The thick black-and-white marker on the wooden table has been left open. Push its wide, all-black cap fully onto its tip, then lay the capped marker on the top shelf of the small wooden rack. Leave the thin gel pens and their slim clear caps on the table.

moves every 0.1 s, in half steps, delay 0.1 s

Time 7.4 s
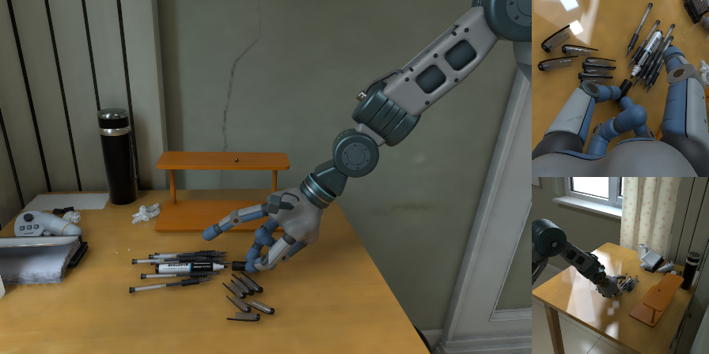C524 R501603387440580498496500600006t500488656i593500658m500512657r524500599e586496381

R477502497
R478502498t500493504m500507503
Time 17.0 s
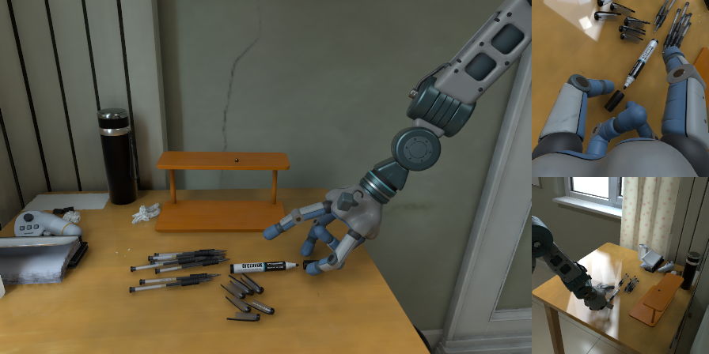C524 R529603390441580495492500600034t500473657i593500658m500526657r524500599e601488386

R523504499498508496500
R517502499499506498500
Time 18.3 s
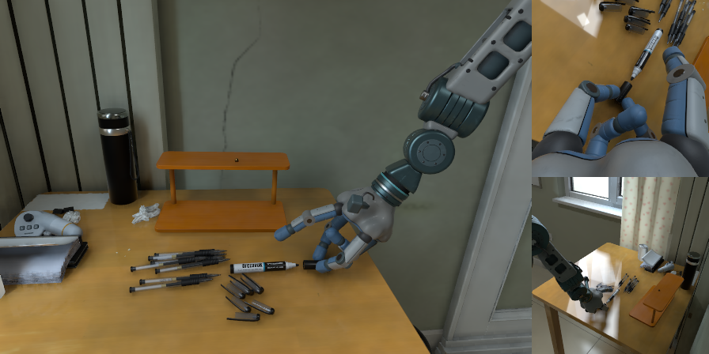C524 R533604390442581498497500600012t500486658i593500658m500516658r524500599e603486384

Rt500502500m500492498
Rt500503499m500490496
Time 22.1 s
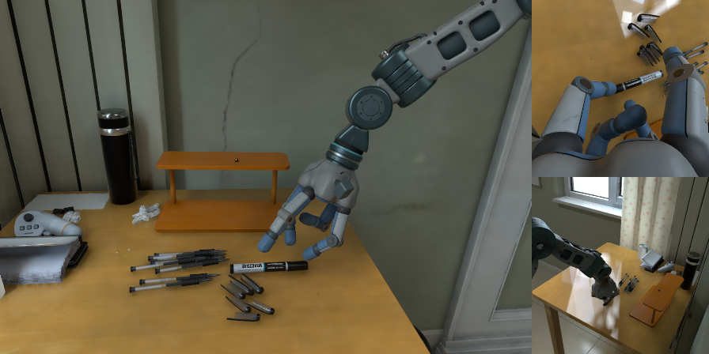C524 R522596389465592482433488574026t500478657i593500658m500522658r524500599e598490387

R472500494520444485500
R469502493520444485500
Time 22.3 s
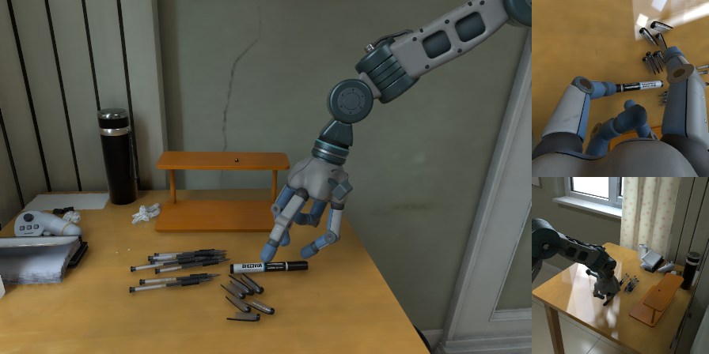C524 R520595389474595483419488557026t500478657i593500658m500522658r524500599e594492386

R469502493522446484500
R473502492522446484500
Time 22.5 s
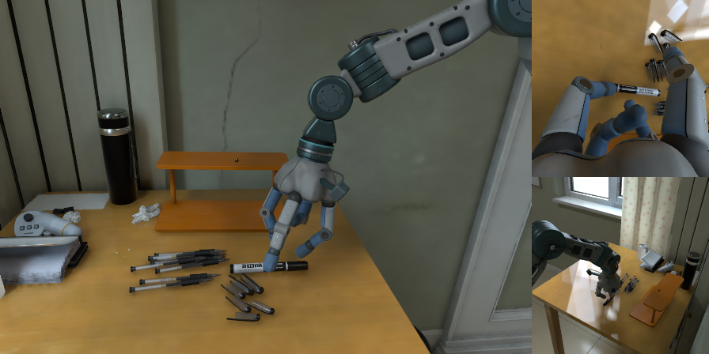C524 R517596389483597486408489538026t500478657i593500658m500522658r524500599e589496385

R475504493520448485500
R478504494519454488500
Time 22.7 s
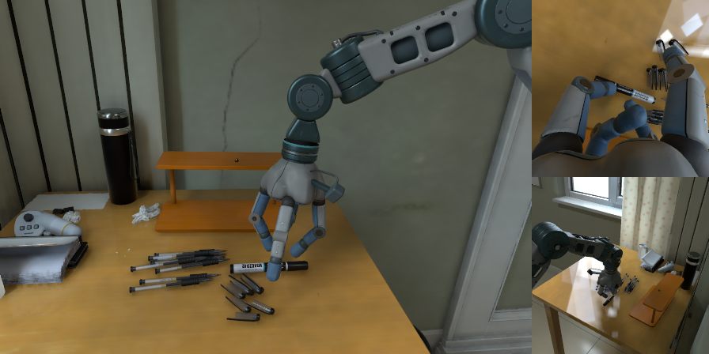C524 R514596388491599490402493518026t500478657i593500658m500522658r524500599e583499382

R483504496513466490500
R490502496510476494500
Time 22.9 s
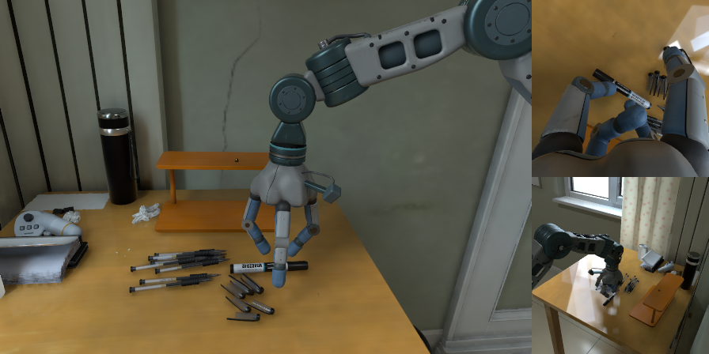C524 R512596388497600496400497500026t500478657i593500658m500522658r524500599e579502379

R494502500507488497500
R497500499
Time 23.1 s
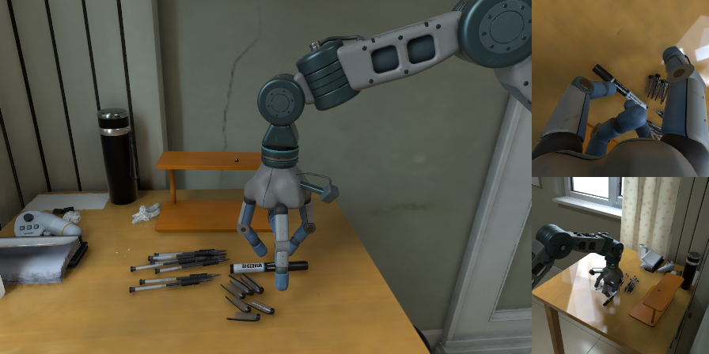C524 R511596387500600499401500490026t500478657i593500658m500522658r524500599e577504377

R500500500500500500500
hold
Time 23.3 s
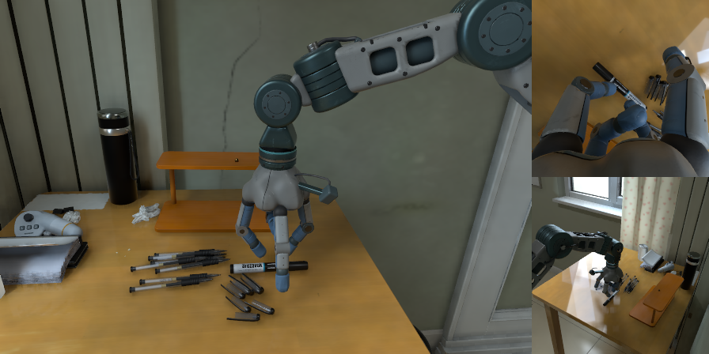C524 R511597387501600500401501488026t500478657i593500658m500522658r524500599e576504376

hold
Rr500500501
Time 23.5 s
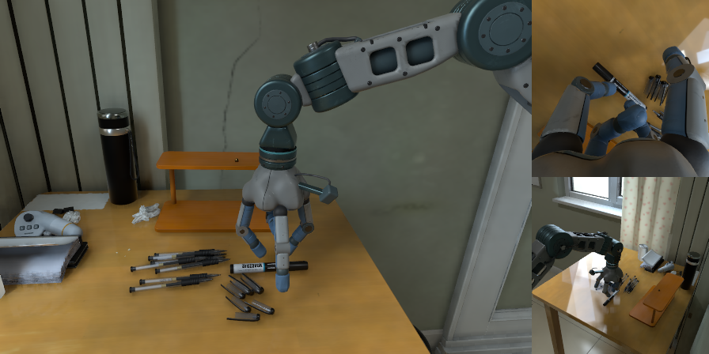C524 R511597387501600500401501488026t500478657i593500658m500522658r524500599e576504376

Rt500490504i505500498m500510504r492500522
Rt500467507i515500493m500533507r448500559
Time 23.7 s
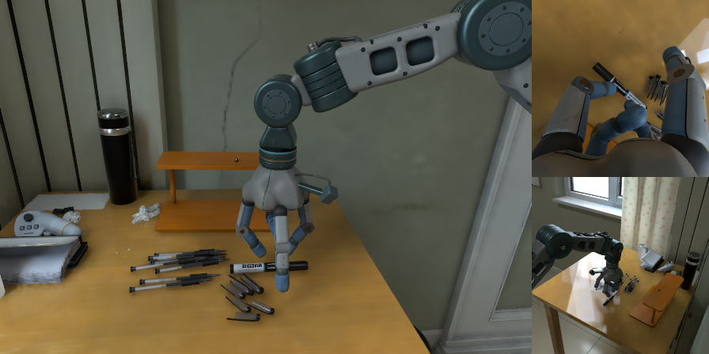C524 R511597387501600500401500488026t500477658i593500658m500522658r524500600e576504376

Rt500446503i525500485m500556503r394500558
Rt500444496m500560496r372500523
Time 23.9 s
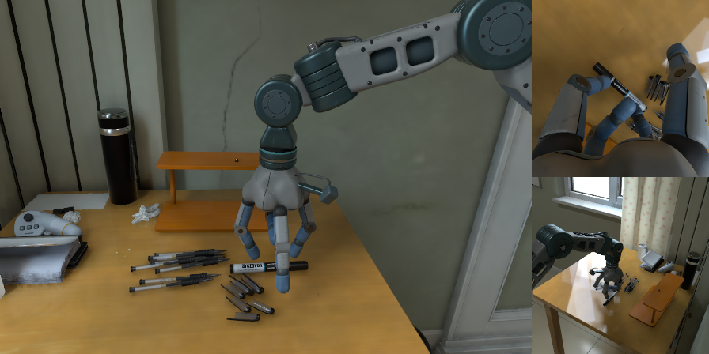C524 R511597387500600500401500488066t500456664i602500654m500541663r502500639e576504376

Rt500461493i514500490m500543493r401500492
Ri510500492m500522494r448500481
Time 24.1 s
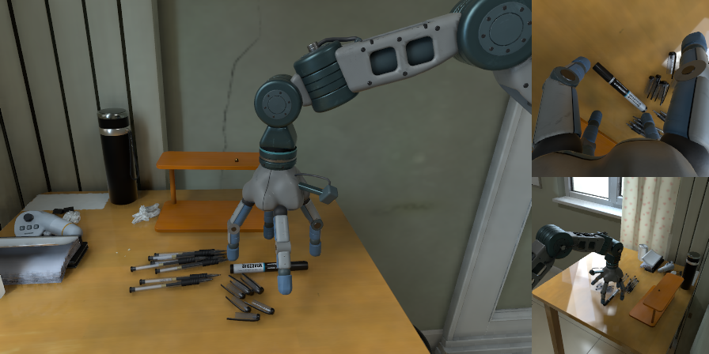C524 R511597387500600500401500488143t500418661i616500645m500579662r417500661e576504376

Rr481500489
Rr490500492
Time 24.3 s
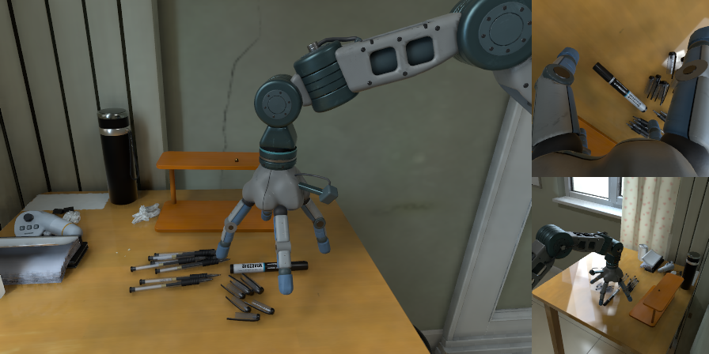C524 R511597387500600500401500488161t500408658i622500640m500592658r387500648e576504376

Rr493500494
R499504498r494500495
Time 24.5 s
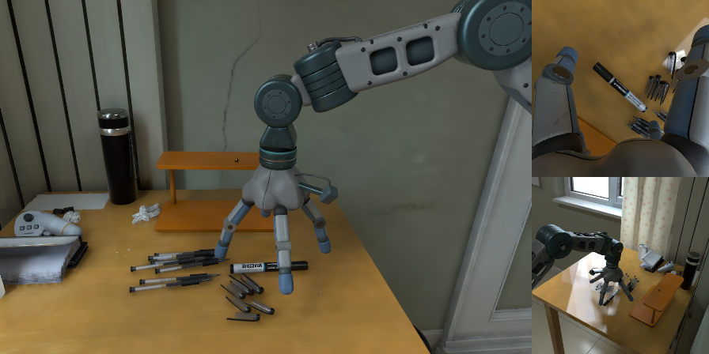C524 R511597387500600500401500488161t500407658i624500639m500593657r383500644e576504376

R497508499r495500495
R497510499
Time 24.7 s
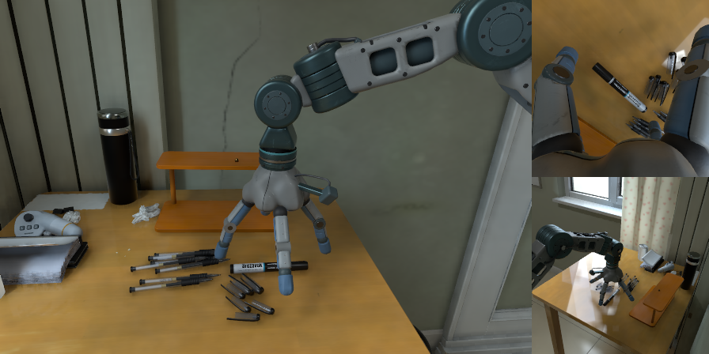C524 R511597387500600500401500488161t500407657i624500638m500593657r379500641e576504376

R498510501
R498512501
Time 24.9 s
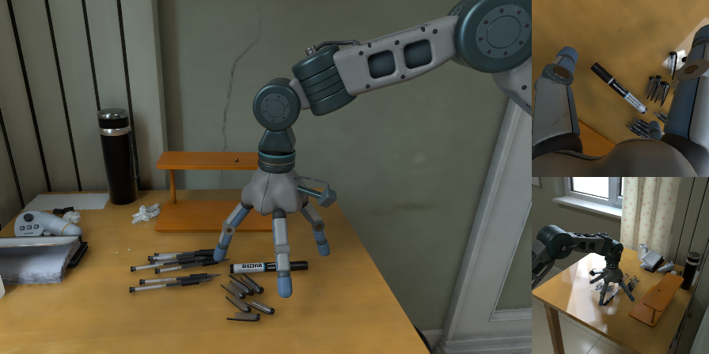C524 R510598387501600500401501488161t500407657i624500638m500593657r377500639e576505376

R497512499
R497512499r499500500
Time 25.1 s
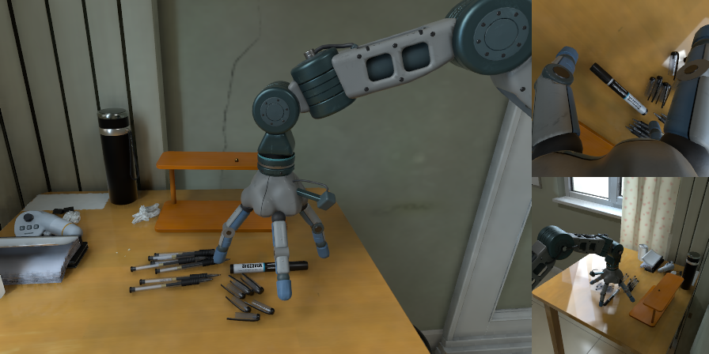C524 R510600387501600500401501488161t500407657i624500638m500593657r377500638e575506376

R500510500
R501512502
